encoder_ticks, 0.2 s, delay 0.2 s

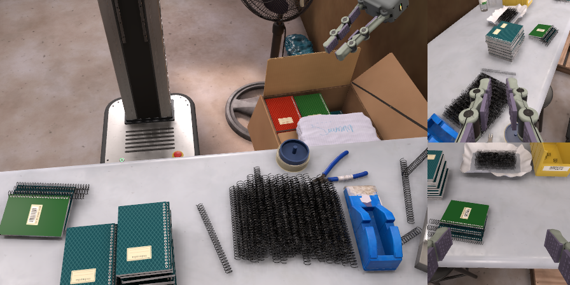R joints -9 48 126 26 -60 30, 539 -316 261, 77 0 -64, 0 -100 0, 106. L joints 46 51 49 95 -96 99, 598 459 378, 46 -73 -50, -86 -50 -6, 19. Torso joints 784. Camera 1208 161 880, -62 6 -78, 10 99 0
1945,2593,3476,2344,1365,2388,106,2568,2623,2611,3125,951,3174,19,784

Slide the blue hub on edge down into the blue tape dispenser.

1983,2694,3513,2408,1330,2457,106,2562,2622,2609,3127,955,3167,18,742
